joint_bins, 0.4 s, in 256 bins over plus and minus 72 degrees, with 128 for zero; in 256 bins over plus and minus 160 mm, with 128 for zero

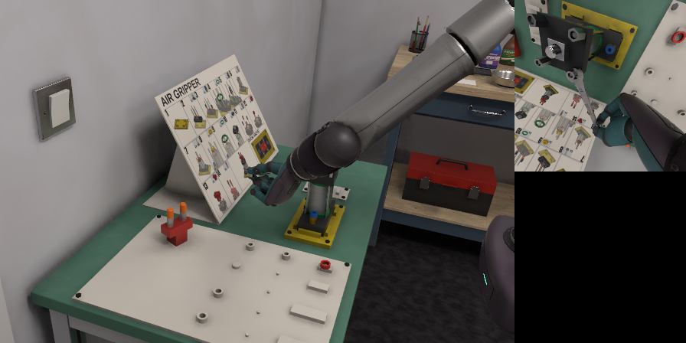R joints -9 26 12 108 100 -33 104, 619 43 129, 93 -36 -12, -12 2 -99, 0, tips 16 41 124, 18 54 125, 6 45 63, -10 43 56, -22 42 51. Torso joints 633. Base. Camera 344 881 588, 27 -85 -46, -94 -33 6

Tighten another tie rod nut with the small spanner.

130 129 129 125 135 126 123 0 128 128 128 128 128 128 128 128 128 128 128 128 128 128 128 128 128 128 128
